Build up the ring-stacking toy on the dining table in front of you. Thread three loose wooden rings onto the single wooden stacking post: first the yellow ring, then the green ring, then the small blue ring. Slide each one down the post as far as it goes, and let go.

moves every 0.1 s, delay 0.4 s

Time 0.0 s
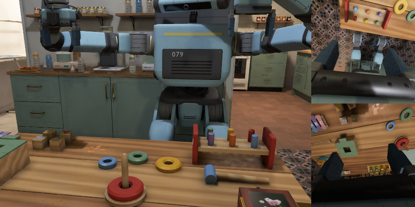C515 R420507470500600500599500485094e382503552 L568499443500600500401500515094e652496475

hold
R507505498501504498500e501497498
R518513494503510495500e502493497
R527519491504514493500e504490494
R530520490504516493500e505497491
R532520490504516492500e506504488
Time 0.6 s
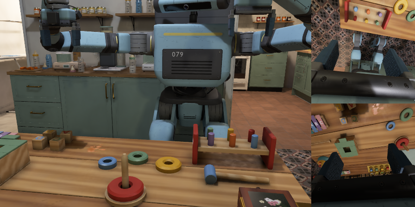C515 R422508470501600501598499482094e382503552 L567499443500600500401500515094e652496475

R533524490504516491500
R533525489504517491500
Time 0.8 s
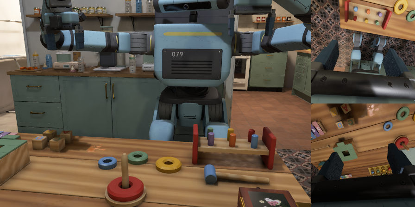C515 R427512468507600503596495472094e383501550 L568499443500600500401500515094e652496475

R534524489504517492500
R533523490504516492500
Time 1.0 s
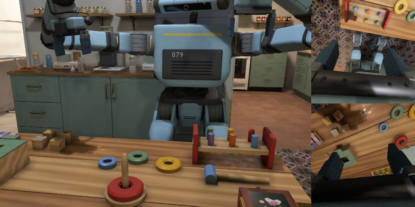C515 R434516465513599505591490460094e384501547 L568499443500600500401500515094e652496475

R532523491504516491500
R530524491504517491500
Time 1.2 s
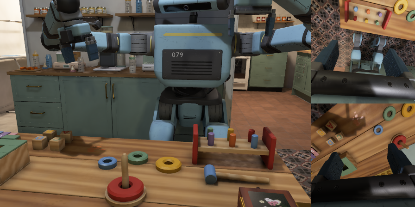C515 R442522463520598506584486448094e386504544 L567499443500600500401500515094e652496475

R529524490504517492500
R529524491504517492500
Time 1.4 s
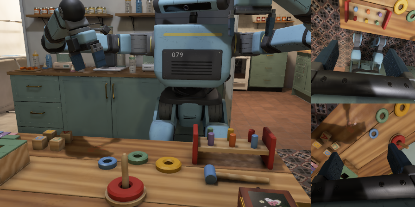C515 R449527460527596506576483437094e387507541 L568499443500600500401500515094e652496475

R529524491504516492500
R529526491504516491500
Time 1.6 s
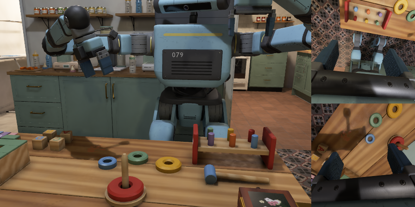C515 R456532458534594505566480427094e389510539 L568499443500600500401500515094e652496475

R529527490504517491500
R529527490504517492500
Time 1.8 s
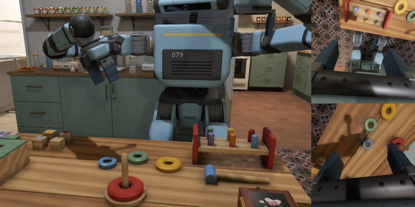C515 R462538456540592503554479419094e390513537 L568499443500600500401500515094e652496475

R529525490504516492500
R530525491504516492500
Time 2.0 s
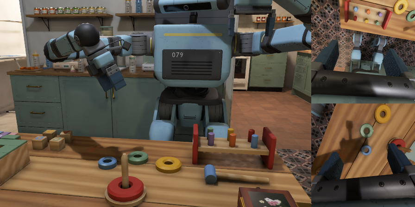C515 R469543454546589501542479412094e392517535 L568499443500600500401500515094e652496475

R530527491504517492500
R529528490504517491500
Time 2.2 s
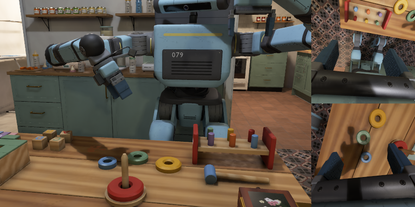C515 R474548452550586499532480408094e393519534 L567499443500600500401500515094e652496475

R527528489504517491500
R525529489504517492500
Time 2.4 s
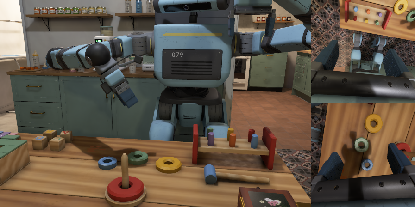C515 R482555449556582494516482403094e395524532 L568499443500600500401500515094e652496475

R524530490504517492500
R522531490504516492500
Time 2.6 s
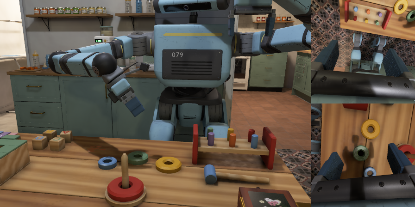C515 R489561447561579489502484401094e398529530 L568499443500600500401500515094e652496475

R520532490504516492500
R517530492503515493500
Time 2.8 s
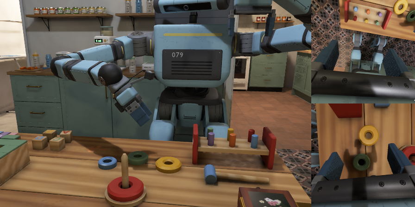C515 R494568444564575483488488401094e400533529 L568499443500600500401500515094e652496475

R514526493503513494500
R509517495502509496500
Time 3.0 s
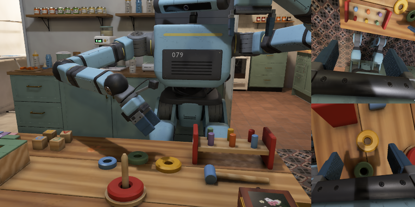C515 R498572443565573479478492403094e401535528 L568499443500600500401500515094e652496475

hold
hold
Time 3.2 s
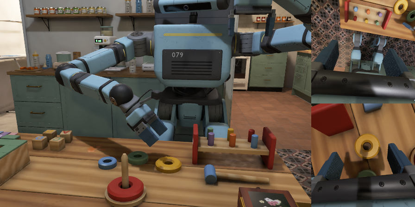C515 R503579440567569473466496406094e404539527 L567499443500600500401500515094e652496475

hold
hold
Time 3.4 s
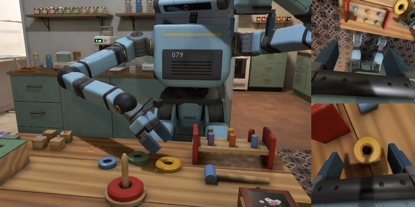C515 R506585439567567468457500410094e407544526 L568499443500600500401500515094e652496475

R504510495
R509520491
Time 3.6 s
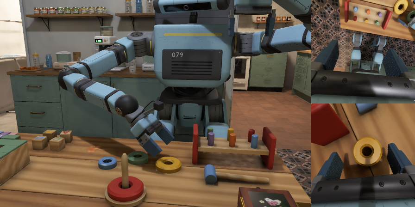C515 R506585439567567468456500410094e407544526 L568499443500600500401500515094e652496475

R511523491
R510520493
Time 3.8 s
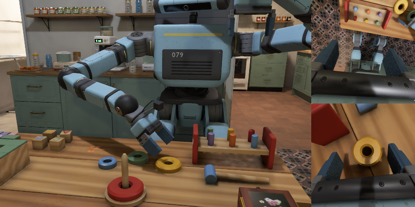C515 R506585439567567468456500410094e406544526 L568499443500600500401500515094e652496475

R508513496
R505508498
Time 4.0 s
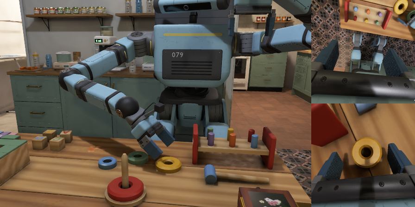C515 R508590437567567468456500410094e409546525 L568499443500600500401500515094e652496475

R503504499
R501502500500500500460
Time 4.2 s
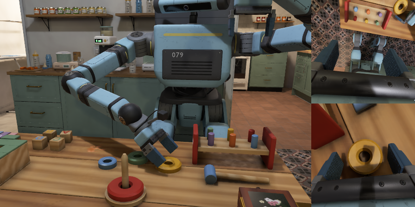C515 R510594435567567468457500410094e412549523 L567499443500600500401500515094e652496475

R500501500500500500460
R500501500500500500460
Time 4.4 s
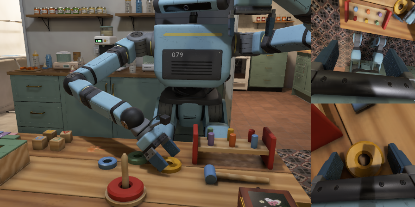C515 R511596435567567468456500410094e414550523 L568499443500600500401500515094e652496475

R500501500500500500460
R500501500500500500490
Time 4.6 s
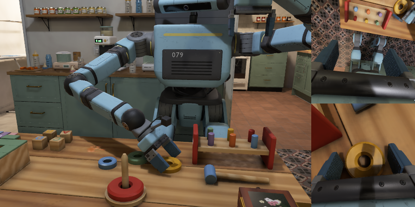C515 R511597435567567468457500410094e414550523 L568499443500600500401500515094e652496475

R500501500500500500490
R500501500500500500490
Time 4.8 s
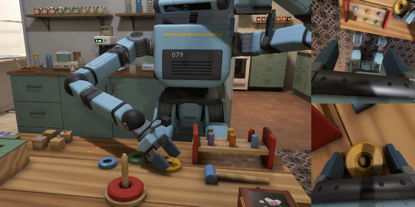C515 R511597435567567468457500410083e414550523 L568499443500600500401500515094e652496475

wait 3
R498488499
R496474496
R492462490
R488458485
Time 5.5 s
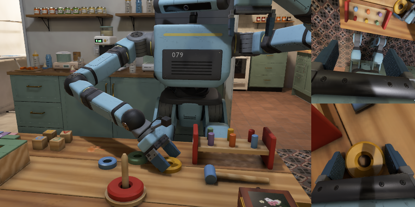C515 R511597435567567468457500410083e414550523 L568499443500600500401500515094e652496475

R483460479e498479493
R480465474
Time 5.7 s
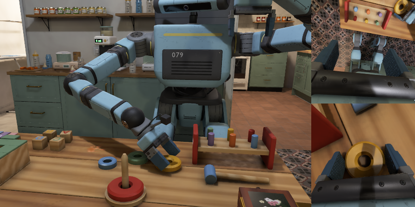C515 R510591434567567468456500410083e413548522 L567499443500600500401500515094e652496475

R477470469
R475475467
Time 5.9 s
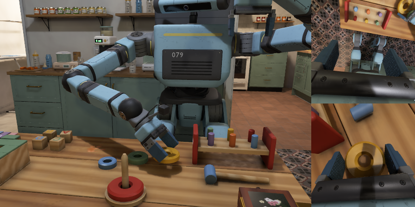C515 R508582431567567468456500410083e412544521 L568499443500600500401500515094e652496475

R473479465
R472482464
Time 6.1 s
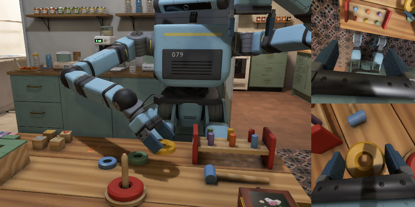C515 R503574425567567468457500410083e412539520 L568499443500600500401500515094e652496475

R471487465
R472493467
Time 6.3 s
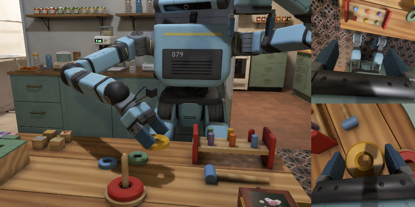C515 R498568418567567468457501410083e413537517 L568499443500600500401500515094e652496475

R478498473
R485501480
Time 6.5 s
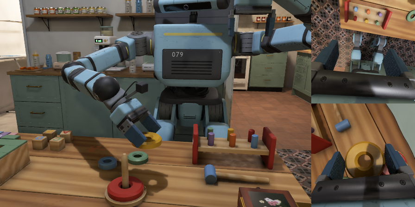C515 R491564410567567468457501410083e416535515 L568499443500600500401500515094e652496475

R492502490
R498501497
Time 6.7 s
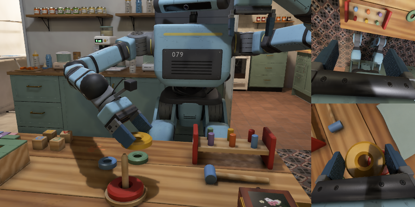C515 R485563403567567468457501410083e420534512 L568499443500600500401500515094e652496475

hold
hold
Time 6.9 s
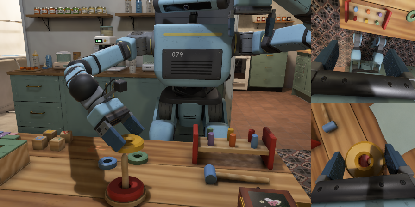C515 R481563398567567468457501410083e423533509 L568499443500600500401500515094e652496475

R500508500
R500516500
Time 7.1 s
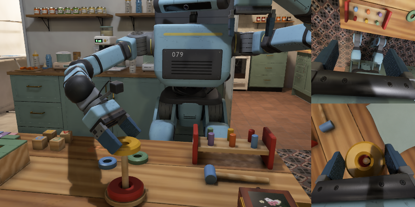C515 R480563397567567468457500410083e424533509 L567499443500600500401500515094e652496475

R500520500
R500521500
R500525500
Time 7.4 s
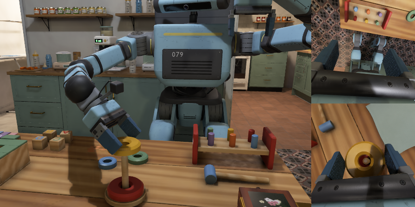C515 R481563397567567468457500410083e424534509 L568499443500600500401500515094e652496475

R500529500
R500531500
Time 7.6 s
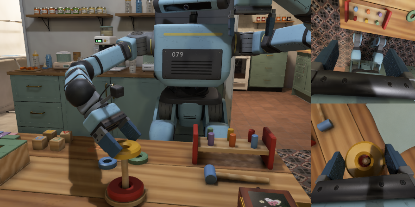C515 R481568397567567468457500410083e425536509 L568499443500600500401500515094e652496475

R500530500
R499524500
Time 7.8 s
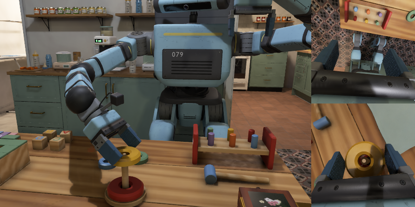C515 R481572397567567468457500410083e426539509 L568499443500600500401500515094e652496475

R499516500
R499508500
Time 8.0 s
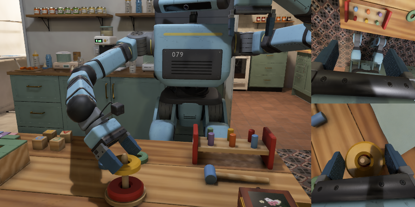C515 R480579397567567468457500410083e428542509 L568499443500600500401500515094e652496475

hold
hold
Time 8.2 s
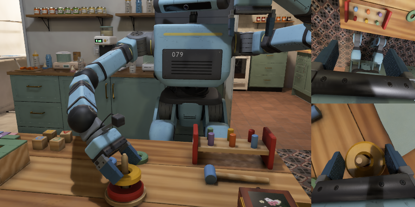C515 R480586397567567468457500410083e429544509 L568499443500600500401500515094e652496475

hold
R500501500500500500514
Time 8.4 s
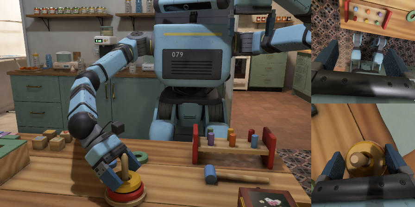C515 R480589397567567468457500410083e430545509 L567499443500600500401500515094e652496475

hold
hold
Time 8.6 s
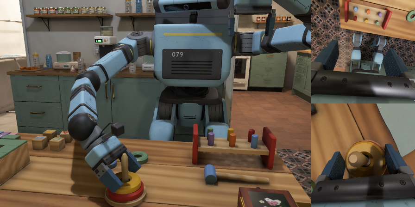C515 R480589397567567468457500410083e430545509 L568499443500600500401500515094e652496475

hold
R496496504
R488489513
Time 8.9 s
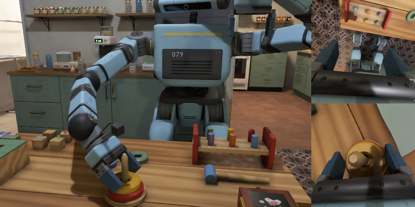C515 R480589397567567468457500410094e430545509 L568499443500600500401500515094e652496475

R483483525
R483481538
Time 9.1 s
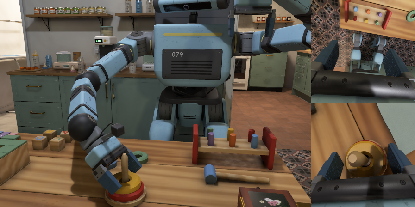C515 R480589397567567468457500410094e430545509 L568499443500600500401500515094e652496475

R488484547500500500500
R493488552
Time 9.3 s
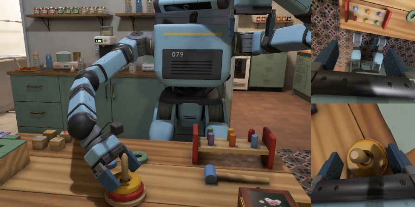C515 R478587400567567468456500410094e425545512 L568499443500600500401500515094e652496475

R499492553e461493537
R504496553e467492535
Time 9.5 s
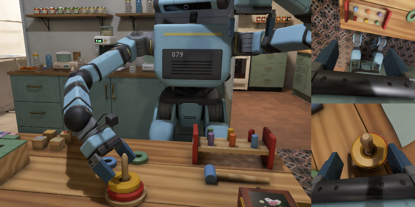C515 R474582408567567467456500410094e415544519 L568499443500600500401500515094e652496475

R508501553
R510507552
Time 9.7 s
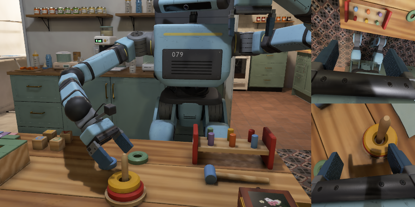C515 R473580419566567467456500410094e405543527 L568499443500600500401500515094e652496475

R511512544
R511518530
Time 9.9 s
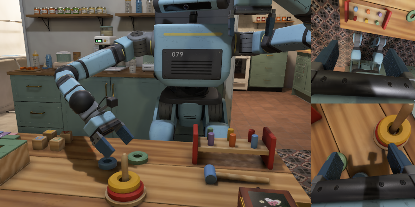C515 R473579431566567467456499410094e398541535 L567499443500600500401500515094e652496475

R508516516
R504509506
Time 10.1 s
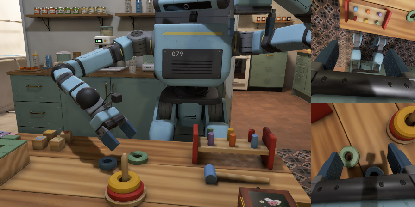C515 R476580442566567467456499410094e393540542 L568499443500600500401500515094e652496475

hold
R500500500
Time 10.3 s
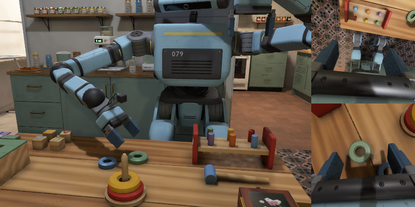C515 R478583449567567467456500410094e391541546 L568499443500600500401500515094e652496475

hold
R503506498
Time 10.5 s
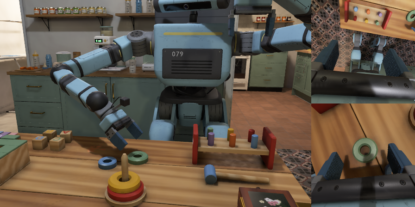C515 R479586451567567467456500410094e391542547 L567499443500600500401500515094e652496475

R510515494
R513521492
R512521493
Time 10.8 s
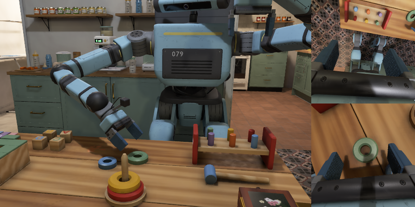C515 R479586451567567467456500410094e391542547 L568499443500600500401500515094e652496475

R509516495
R506510498
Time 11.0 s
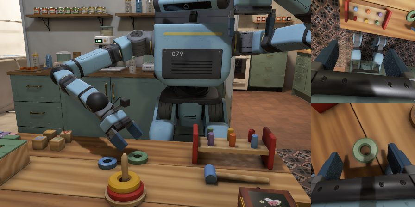C515 R480587450567567468456500410094e393544545 L568499443500600500401500515094e652496475

R504506500
hold
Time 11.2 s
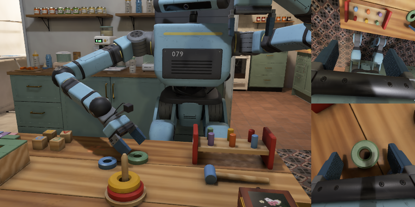C515 R483592448567567468456500410094e395547543 L568499443500600500401500515094e652496475

R501501500500500500460
R502502500500500500460
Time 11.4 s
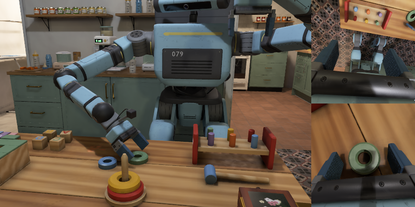C515 R485595447567567468456500410094e396548542 L567499443500600500401500515094e652496475

R502502500500500500460
R501501500500500500460
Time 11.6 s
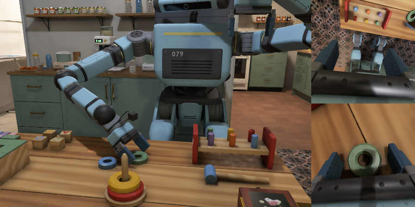C515 R486597447567567468456500410094e397548542 L568499443500600500401500515094e652496475

R500500500500500500490
R500500500500500500490
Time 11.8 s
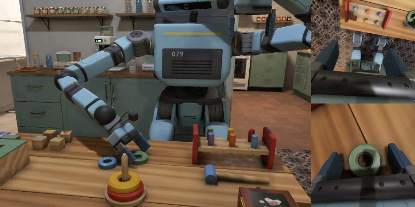C515 R486597447567567468456500410088e397549542 L568499443500600500401500515094e652496475

R500500500500500500490
hold
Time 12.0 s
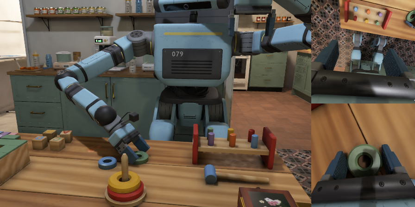C515 R486597447567567468456500410071e397549542 L568499443500600500401500515094e652496475

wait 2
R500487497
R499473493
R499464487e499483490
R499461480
